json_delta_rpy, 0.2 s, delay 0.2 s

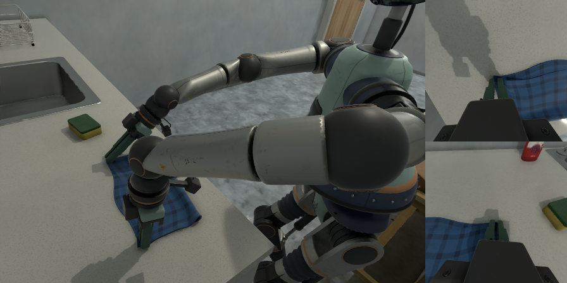R 671 131 926, 59 42 -69, 54 -84 -4, 6. L 497 361 925, 11 -1 -99, 53 -84 6, 7. Camera 361 680 1431, 5 -81 -59, -99 -13 9

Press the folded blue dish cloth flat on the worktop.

{"right": {"position": {"x": -6.1, "y": -3.7, "z": 28.4}, "rotation": {"roll": 0.0, "pitch": 0.2, "yaw": 0.1}, "grip": 0.40}, "left": {"position": {"x": -7.1, "y": -2.5, "z": 29.0}, "rotation": {"roll": -0.1, "pitch": -0.1, "yaw": 0.0}, "grip": 0.40}}
